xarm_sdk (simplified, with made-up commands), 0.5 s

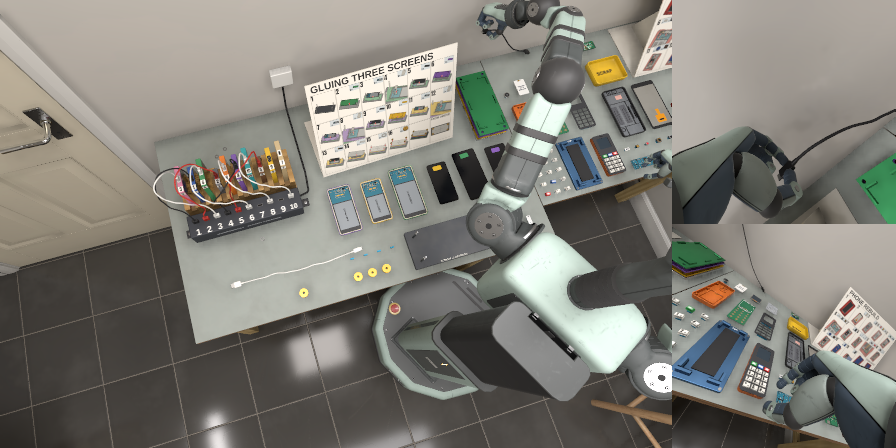R 597 -1 118, -12 12 -98, 74 67 -1, 11, tips 12 23 104, 13 56 105, 5 36 62, -8 34 55. L 495 571 240, -20 5 -98, -26 -97 0, 2, tips 14 -28 90, 15 -49 91, 5 -36 57, -8 -35 50. Base. Camera -374 275 1253, 20 18 -96, 72 -69 2
right.set_servo_cartesian([596.9, -1.1, 117.5, -179.5, -10.0, 131.9])
right.set_gripper_position(114)
right.move_thumb(12.4, 22.9, 104.5)
right.move_index(12.6, 56.1, 105.1)
right.move_middle(5.3, 36.4, 62.2)
right.move_ring(-8.2, 34.2, 55.4)
left.set_servo_cartesian([495.1, 571.3, 240.2, 179.9, 11.9, -14.9])
left.set_gripper_position(20)
left.move_thumb(14.4, -27.9, 90.4)
left.move_index(15.3, -48.5, 91.5)
left.move_middle(5.3, -36.5, 57.1)
left.move_ring(-8.3, -34.9, 50.5)
base.move(0.0, 0.0, 0.0)

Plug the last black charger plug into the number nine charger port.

right.set_servo_cartesian([597.0, -0.8, 117.4, -179.5, -10.0, 131.9])
right.set_gripper_position(111)
right.move_thumb(12.3, 23.0, 104.5)
right.move_index(12.5, 55.8, 105.1)
right.move_middle(5.2, 36.4, 62.8)
right.move_ring(-8.2, 33.6, 54.9)
left.set_servo_cartesian([502.5, 564.8, 302.9, 180.1, 12.3, -12.0])
left.set_gripper_position(0)
left.move_thumb(14.4, -29.4, 89.9)
left.move_index(15.3, -46.4, 90.4)
left.move_middle(5.2, -36.5, 56.7)
left.move_ring(-8.3, -35.0, 50.5)
base.move(0.1, -0.1, 0.0)
